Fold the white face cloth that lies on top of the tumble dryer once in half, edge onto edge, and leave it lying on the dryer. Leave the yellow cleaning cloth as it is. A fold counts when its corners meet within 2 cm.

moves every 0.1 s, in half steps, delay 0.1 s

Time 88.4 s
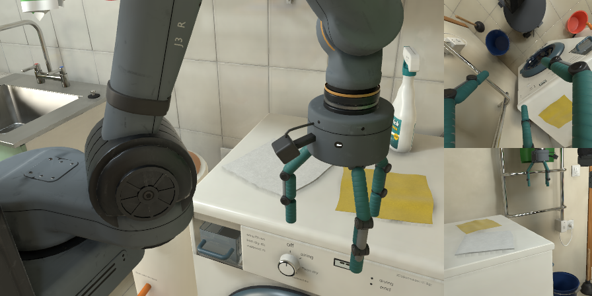C528 R541598367501600500411501545128e499485351

hold
B504500500
B514500500
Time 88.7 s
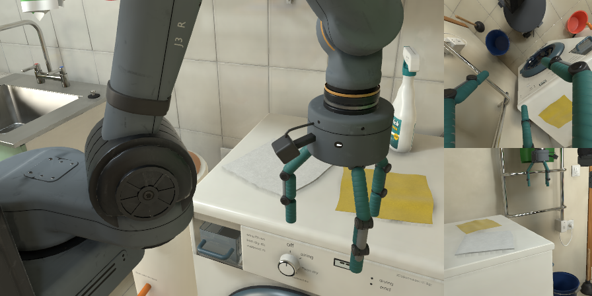C528 R541598367501600500411501545128e500485352

B521500500
B518500500
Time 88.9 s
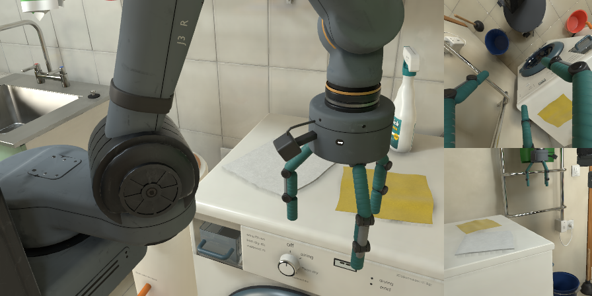C528 R543598370501600501411501545128e501485356

hold
hold
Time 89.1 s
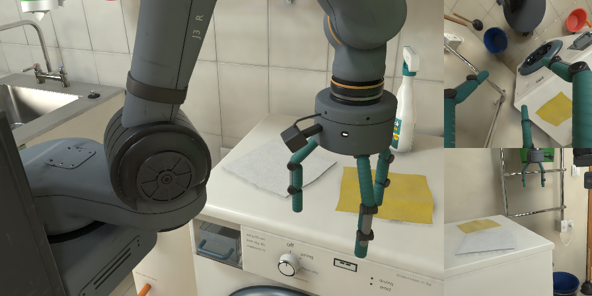C528 R545598374501600500410501545128e503485358

hold
hold
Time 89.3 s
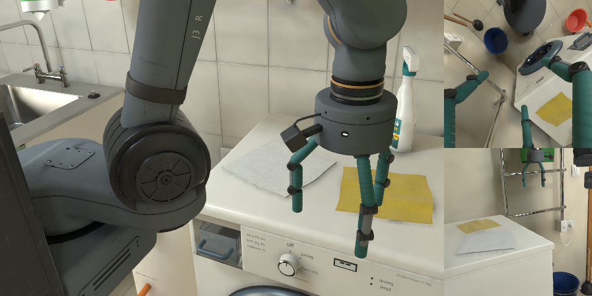C528 R544598372501600500411501545128e503485358

hold
hold
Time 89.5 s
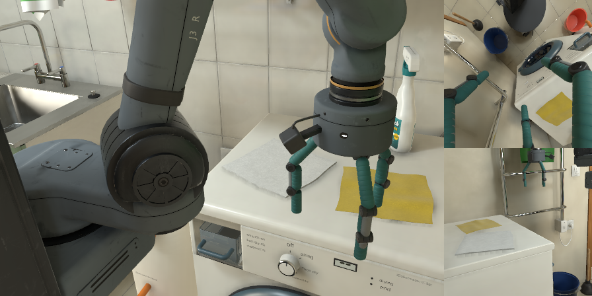C528 R544598373501600500411501545128e502485357

hold
R494502526500508500460
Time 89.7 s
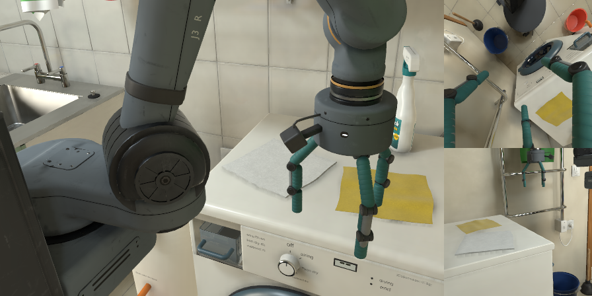C528 R544598373501600500411501545128e502485358

R489508558500516500460
R484512586500522500460
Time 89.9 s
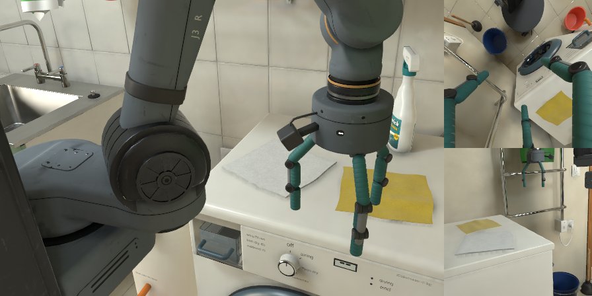C528 R543598376501600500412500548126e503485359

R481512598500528500460
R479512604500530500462
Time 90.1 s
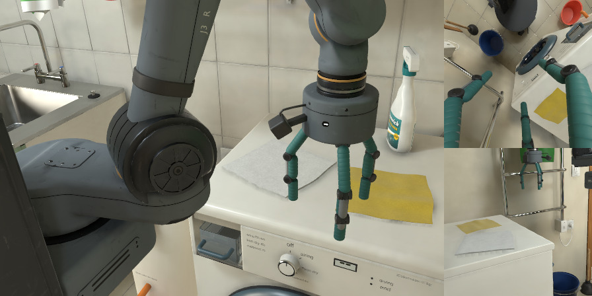C528 R541600389501600500419501559108e504485368

R479512608500530500500
R478514610500532500500
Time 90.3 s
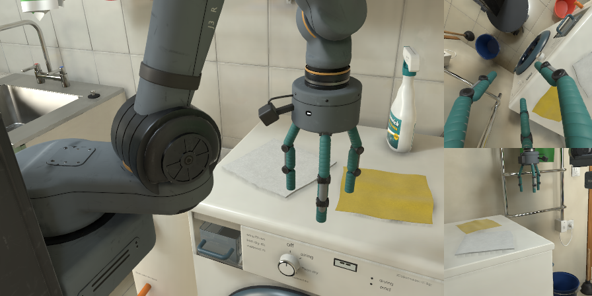C528 R539601401501600500426501568090e505486376

R479514608500532500500
R479514608502530501500
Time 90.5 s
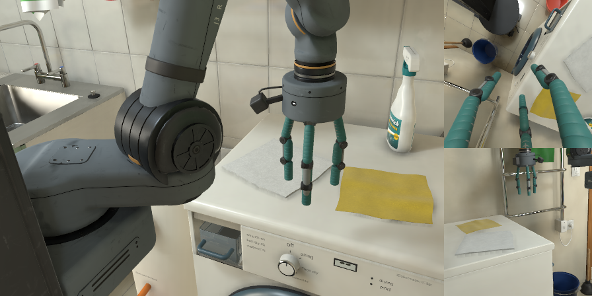C528 R537603413500600499435501576078e506487385

R479514608503530499500
R479516608501532498500
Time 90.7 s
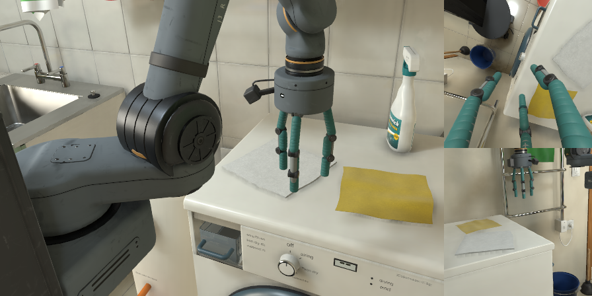C528 R534604424500600499444501583078e506489394

R479516608501532498500
R479518608503530499500
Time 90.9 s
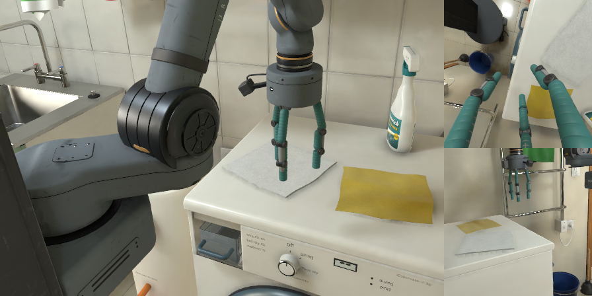C528 R532606436500600499455501589078e506492403

R479518608503530499500
R479518608503532499500
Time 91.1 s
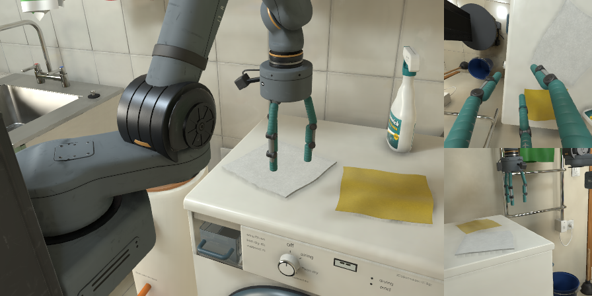C528 R530608448500600499465501594078e506495413

R478518610503532499500
R479518608503530499500
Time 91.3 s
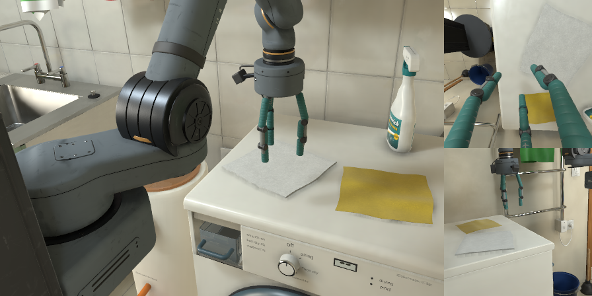C528 R528610457500600499474501597078e505497417

R480520606503530499500
R482522607501530498500
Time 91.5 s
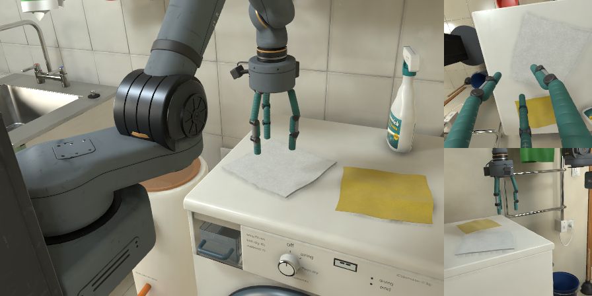C528 R525612471500600500489500599078e503503430

R481522609501530498500
R479524608503530499500
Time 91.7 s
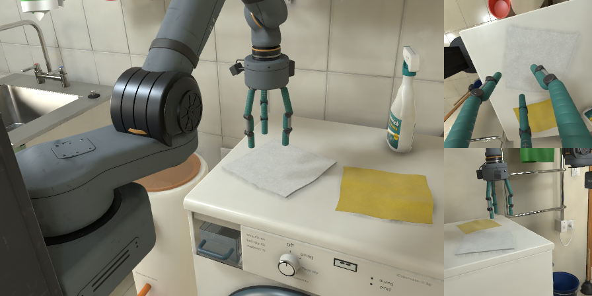C528 R523615483500600499500501600078e502509439

R481528605503530499500
R483528595503528499500
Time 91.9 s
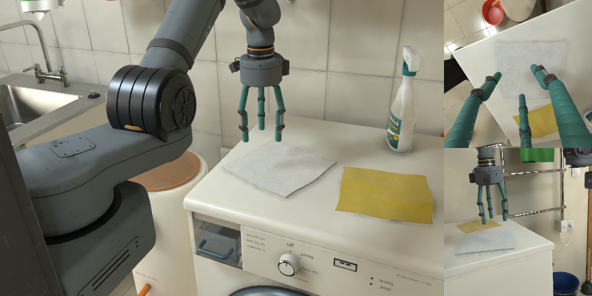C528 R521617495500600499512501599078e500517448

R485526583503524499500
R491522563503518499500
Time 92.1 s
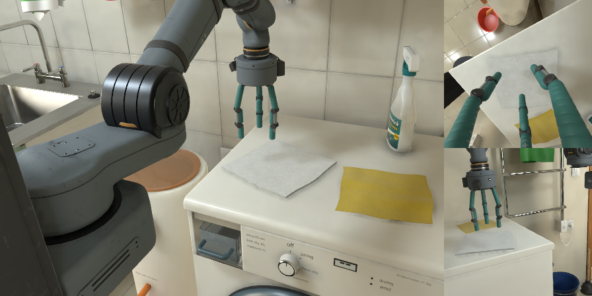C528 R519620504499600499521501598078e498524454

R494518545503514499500
R499512523
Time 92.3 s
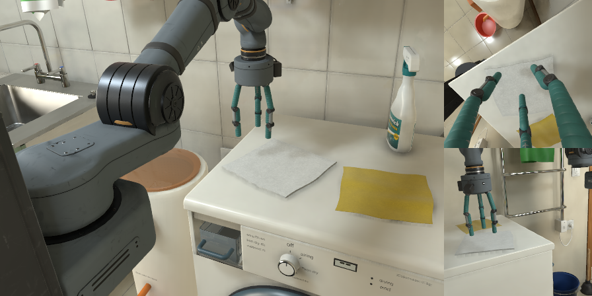C528 R518622508499600499525501597078e497527457

hold
hold
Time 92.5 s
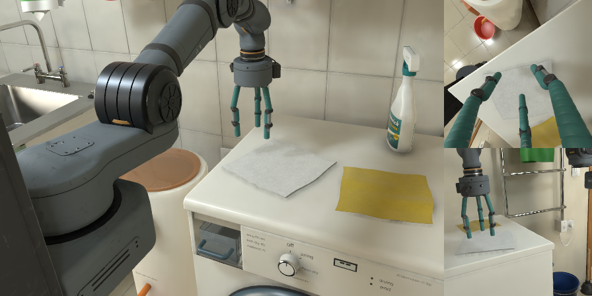C528 R518623510500600500528501596078e497531458

hold
R499502502
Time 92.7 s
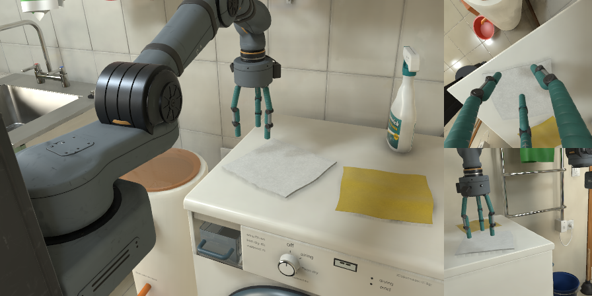C528 R518623510500600500527500596078e497530458

R493514506
R487530510
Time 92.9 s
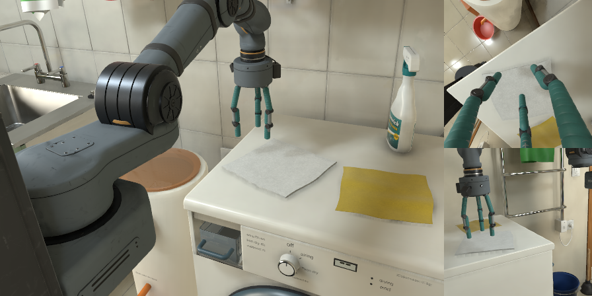C528 R518624510500600500527500596078e496531459

R484546513
R484556513501502498500
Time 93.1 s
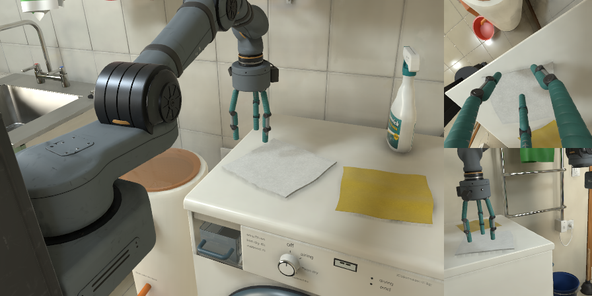C528 R516627511500600500527500596078e496533459

R490552509
R496542505
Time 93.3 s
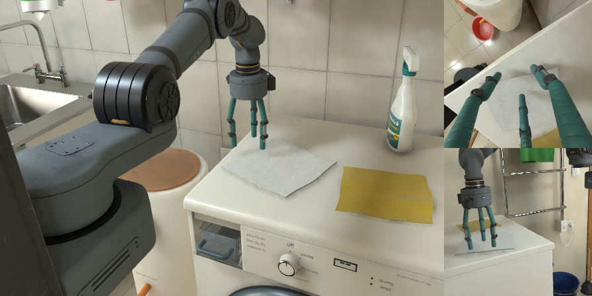C528 R514635512500600500528500596078e495538462

R499530502
R499520502
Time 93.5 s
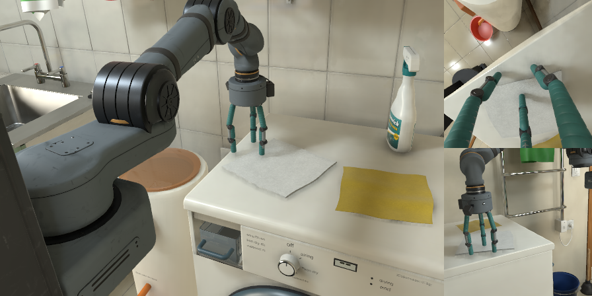C528 R514638513500600500528500596078e495541462

R499510502
hold
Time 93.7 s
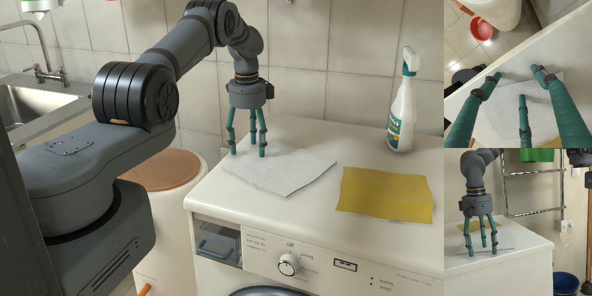C528 R514639513501600500528500596079e494541463

hold
R493508501501496503500
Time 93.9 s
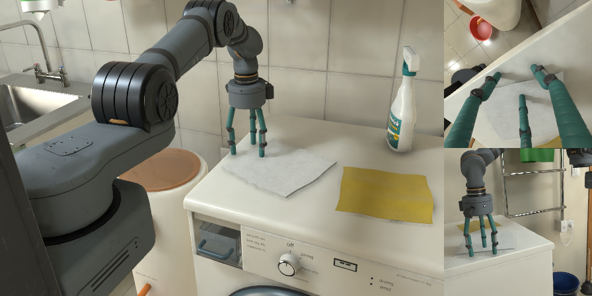C528 R514639513501600500528500596079e494541463

R480506502501492503500
R464504504500488504500
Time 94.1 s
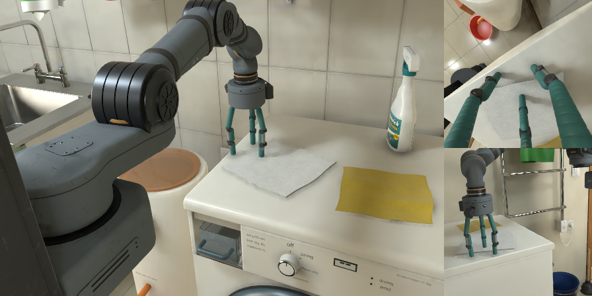C528 R513639513501600500526500597079e493541463

R450504505500484504500
R444504505501484503500
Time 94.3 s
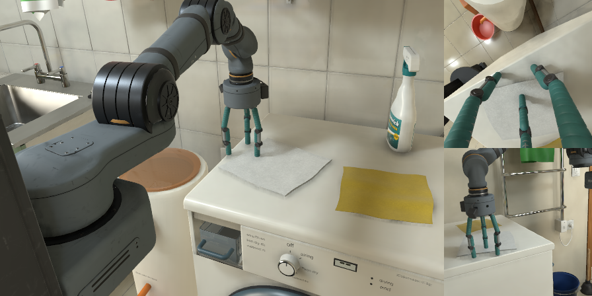C528 R508639513500600500520500598079e491539464

R443504502501484503500
R444504501501482503500
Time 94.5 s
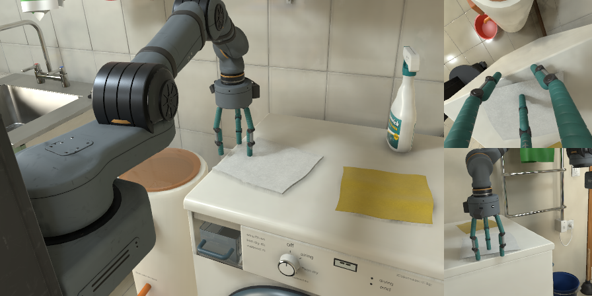C528 R502639514501600500514500599079e488537464

R444504499501482503500
R450504497499486502500
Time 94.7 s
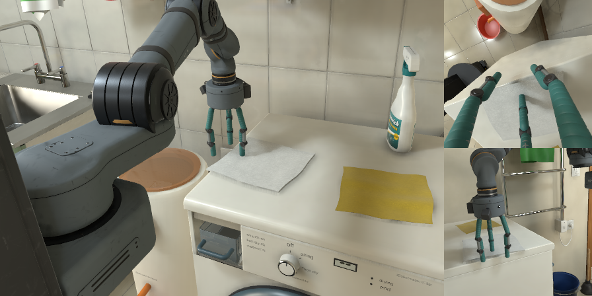C528 R496639514501600500507500600079e484535464

R458504496499488502500
R471504497501492503500
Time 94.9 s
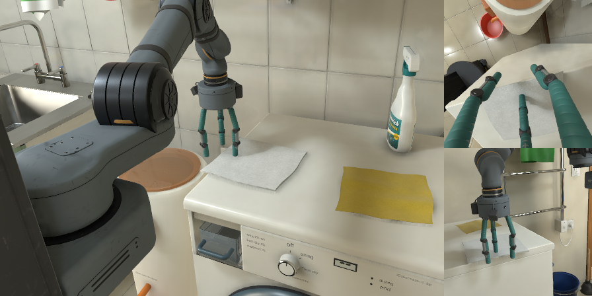C528 R492639514501600500503500600079e482534465

hold
R496504498
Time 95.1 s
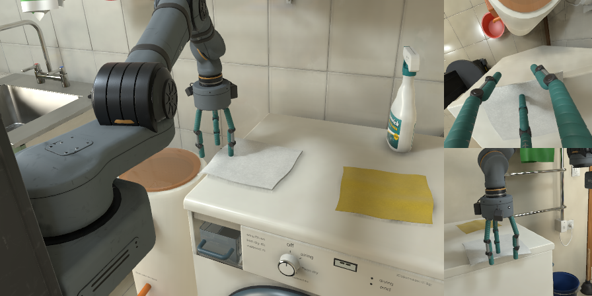C528 R490639513501600501501499600079e481533465

hold
hold
R498504499496498490500
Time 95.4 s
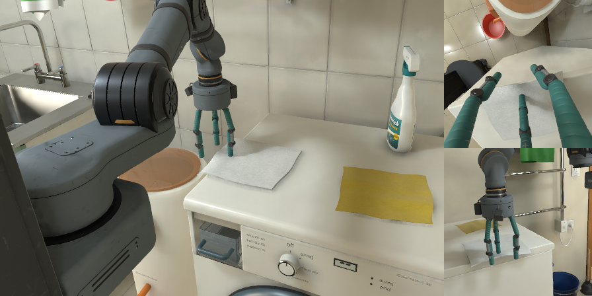C528 R490639514501600501501499600079e481533465

R497502497492496477500
R496504498491494470500
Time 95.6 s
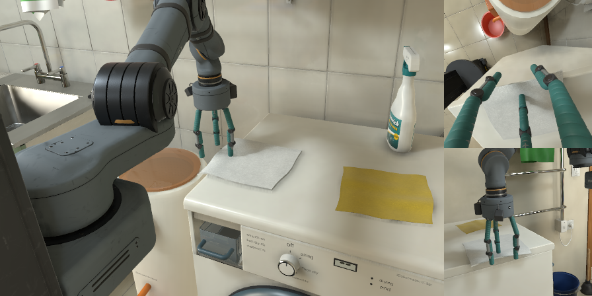C528 R490639513506600499500501600078e477534466

R499506497490494466500
R502510496492494462500
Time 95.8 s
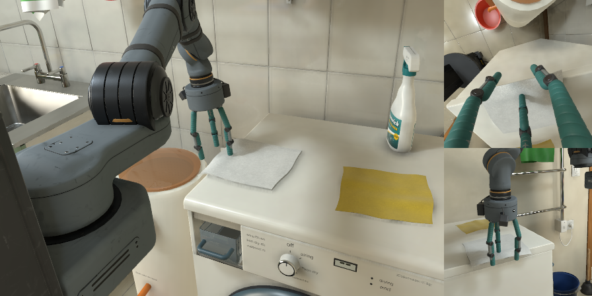C528 R490639513514599496499504600078e474534467

R503512499492492462500
R503512499490492461500
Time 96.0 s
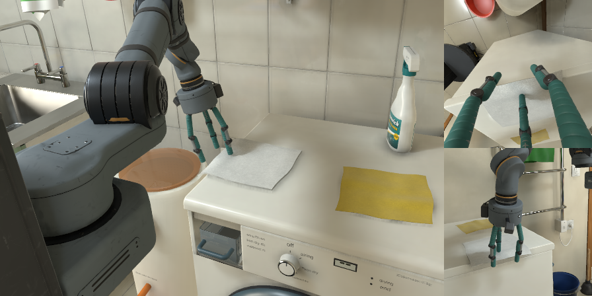C528 R490641513530595493497508600078e464538470

R503510499490494461500
R506512496490494461500
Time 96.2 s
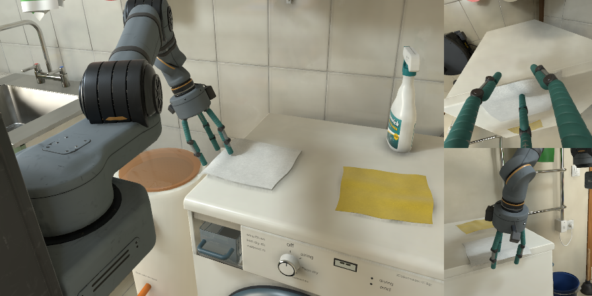C528 R490642513543590490496512599078e458543472

R509512495490494461500
R514512493492492462500
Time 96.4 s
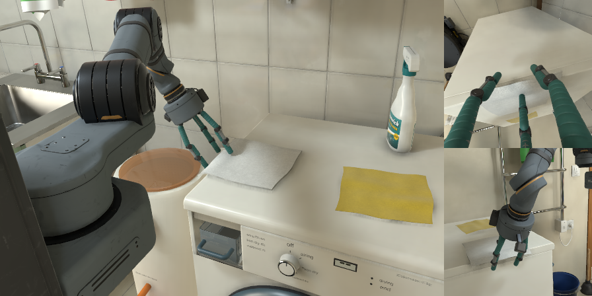C528 R490643512552585489496516599078e455546473

R516510492492492462500
R516508492492494466500
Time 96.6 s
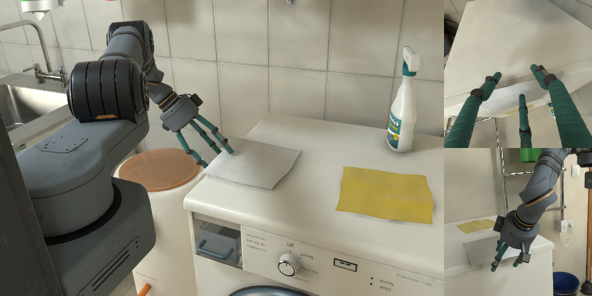C528 R492645511566574487496520598078e447556474

R514506493492496471500
R509504495
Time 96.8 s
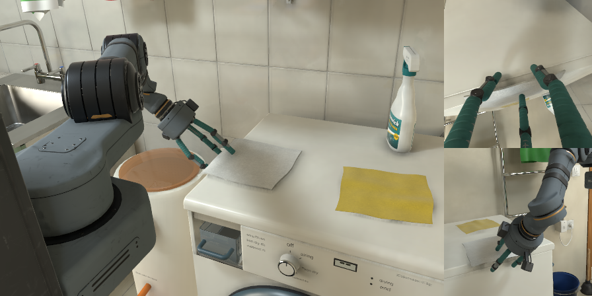C528 R494646511574566486497524597078e444563474

R503502497499498493500
hold
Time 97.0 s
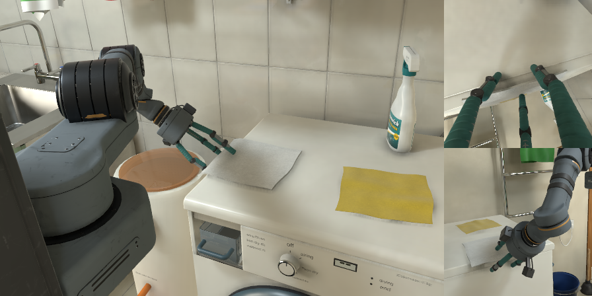C528 R495646510577562486498525597078e443564474

hold
R497484501501500498460
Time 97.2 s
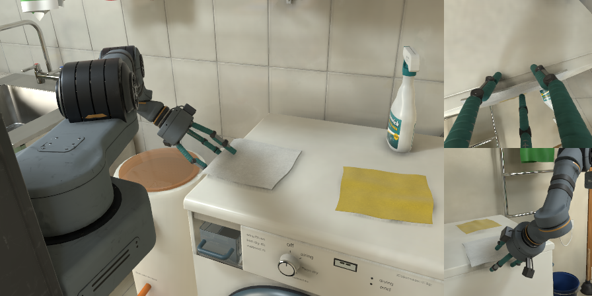C528 R495646510578562486497525597078e443565474

R497470501501500498460
R500470500501500498460
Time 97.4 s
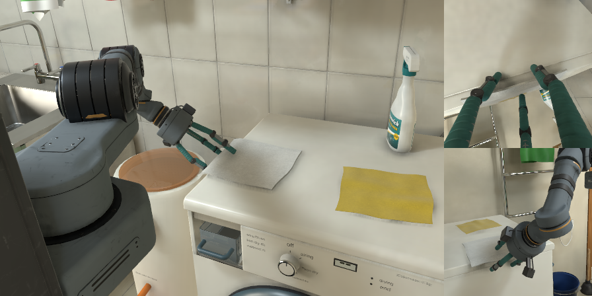C528 R494644510578561487497525597075e443561474

R502478496500500500460
R501482498500500500490
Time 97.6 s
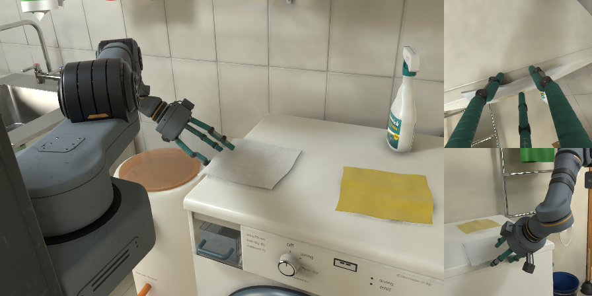C528 R494641510578561487497525597060e443559474

R503486499500500500490
R503492497498500499490
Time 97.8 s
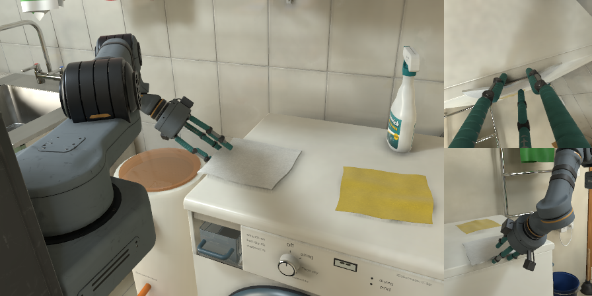C528 R494640510578561487497524597050e443558474

R502498496498502499490
R505498498499502497490
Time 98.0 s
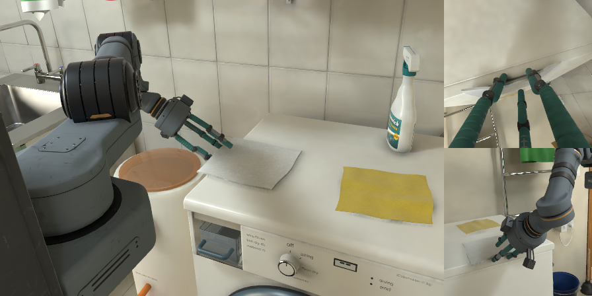C528 R494639510578561487497525597046e443557474

R504498500500500500490
R504498500500498500490
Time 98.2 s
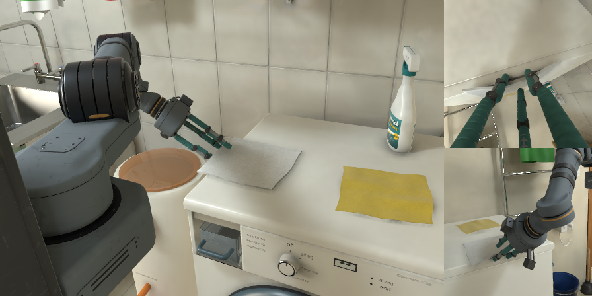C528 R493639510578561486498525597042e443557474

R506498500500498500490
R506500500499500497490
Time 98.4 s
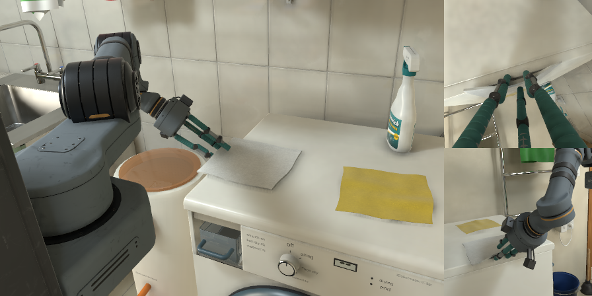C528 R493639510578562487497524597034e443557474

R508498501499500497490
R508500501499498497490
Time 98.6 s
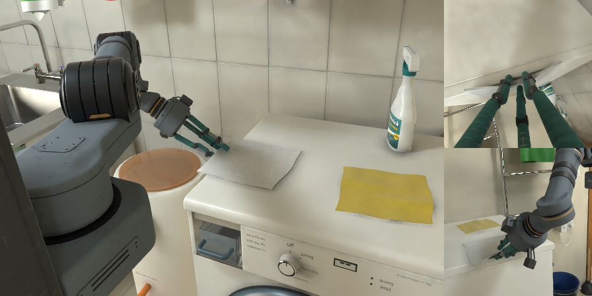C528 R493639510578561486498525597024e443557474

R506500500500498500490
R504502500500500500491
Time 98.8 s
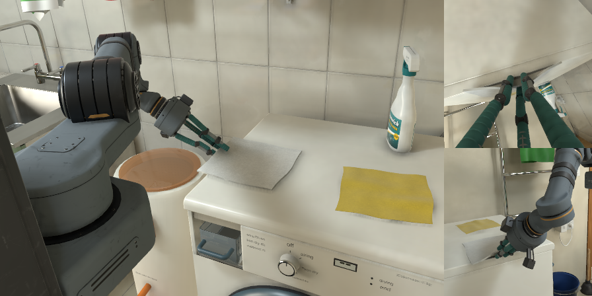C528 R494639510578561487497525597014e443557474

R503502499500500500494
R500502500
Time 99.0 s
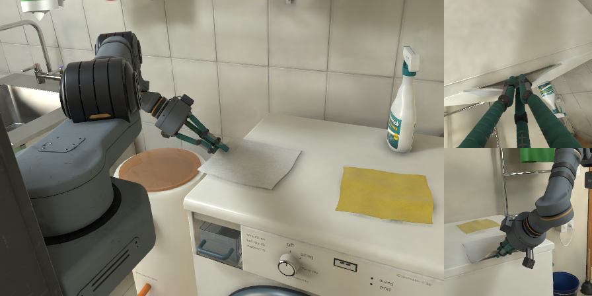C528 R494639510578561486498525597008e443557474

hold
hold
